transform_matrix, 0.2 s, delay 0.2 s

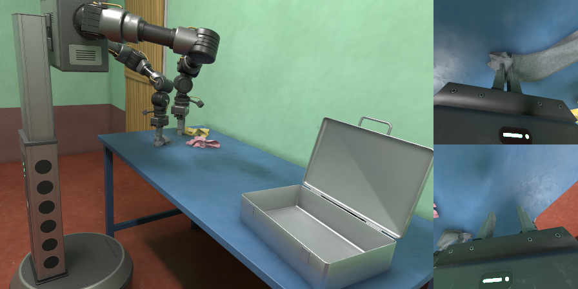R 413 -278 163, 0 0 -100, -65 -76 0, 46. L 463 36 38, -2 -3 -100, 85 52 -3, 7. Base. Camera -301 -1501 541, 57 77 -29, 81 -58 8
right matrix: 0.758 -0.652 0.003 0.413 -0.652 -0.758 -0.003 -0.278 0.004 0.001 -1.000 0.163; gripper: 0.046
left matrix: -0.520 0.854 -0.023 0.463 0.854 0.520 -0.026 0.036 -0.010 -0.033 -0.999 0.038; gripper: 0.007
base: 0.000 0.000 0.000

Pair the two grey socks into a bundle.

right matrix: 0.758 -0.652 0.002 0.413 -0.652 -0.758 -0.003 -0.278 0.004 0.001 -1.000 0.162
left matrix: -0.582 0.811 -0.066 0.473 0.813 0.578 -0.063 0.042 -0.013 -0.090 -0.996 0.051
